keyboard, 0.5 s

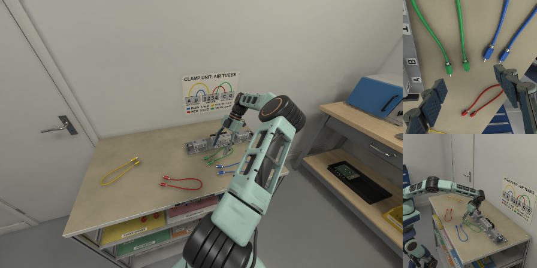R 104 577 599, -38 87 -30, 63 0 -78, 79. Base. Head -40 39. Camera 1553, 0 63 78, 100 0 0

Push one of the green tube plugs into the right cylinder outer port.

> d5 f32 s2 k1 e7 j1 x49
